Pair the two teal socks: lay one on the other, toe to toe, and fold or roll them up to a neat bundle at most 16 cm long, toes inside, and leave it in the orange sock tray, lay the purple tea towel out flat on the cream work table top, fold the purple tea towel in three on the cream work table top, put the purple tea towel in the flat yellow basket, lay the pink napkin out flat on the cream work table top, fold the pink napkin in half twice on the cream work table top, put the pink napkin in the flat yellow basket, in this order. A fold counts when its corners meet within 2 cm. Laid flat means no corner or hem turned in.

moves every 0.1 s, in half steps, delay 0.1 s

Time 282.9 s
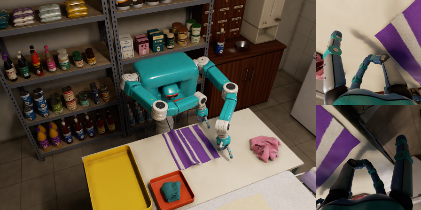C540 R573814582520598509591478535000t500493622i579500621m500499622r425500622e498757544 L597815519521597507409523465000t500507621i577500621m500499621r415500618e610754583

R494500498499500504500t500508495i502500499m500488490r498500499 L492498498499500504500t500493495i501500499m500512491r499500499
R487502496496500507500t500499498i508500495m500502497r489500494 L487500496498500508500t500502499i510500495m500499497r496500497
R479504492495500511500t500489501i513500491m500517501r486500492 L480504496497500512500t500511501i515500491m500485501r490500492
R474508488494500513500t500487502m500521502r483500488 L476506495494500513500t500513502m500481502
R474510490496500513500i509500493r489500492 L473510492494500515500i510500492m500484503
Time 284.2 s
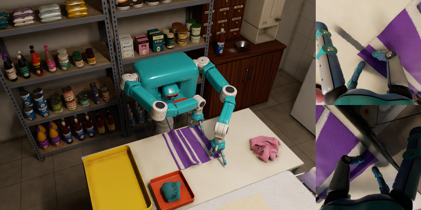C540 R561821576500600501593500536028t500479623i596500608m500521623r404500609e497757543 L585822514500600499407500464027t500520623i596500609m500480623r404500609e608760583

R499498502
L499498502
R498502501 L499502502
R498508501 L499506502
R498510499 L498508501
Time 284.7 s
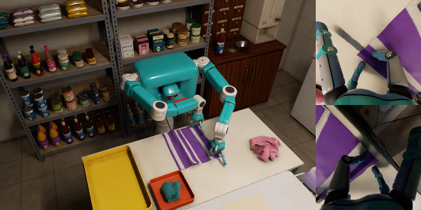C540 R561822576500600501593500536028t500479623i596500608m500521623r404500609e497757543 L585823514500600499407500464027t500520623i596500609m500480623r404500609e608760583

R498508499 L496506501
hold
L498502501t500501501
Lt500502501
hold
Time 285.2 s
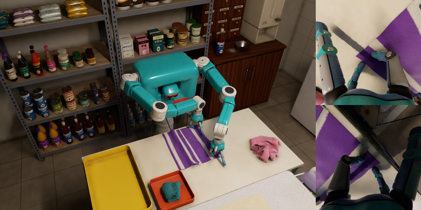C540 R560823576500600501593500536027t500480623i596500608m500521623r404500609e497758543 L585823514500600499407500464025t500519622i596500609m500480623r404500609e607761583

Rt500503501m500496500 Lt500498501m500503500
Rt500504501m500495500 Lt500497501m500504500
Rt500504500m500495500 Lt500497501
Rt500505500m500495500 Lt500496500m500504500
Rt500504500m500495500 Lt500496500m500504500
Rt500504501m500495500 Lt500496500m500504500
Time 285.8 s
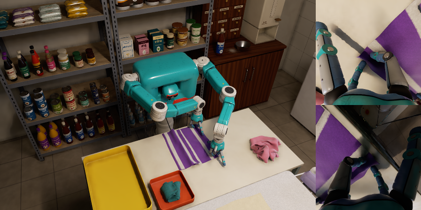C540 R560823576499600501593500536017t500486623i596500608m500516623r404500609e497758543 L584823514500600499407500464017t500514623i596500609m500484623r404500609e607761583

Rt500504501m500494500 Lt500497501m500504500
Rt500504501m500494500 Lt500497501m500504500
Rt500504500m500494499 Lt500497501m500504500
Rt500505500m500493499 Lt500496500m500505500
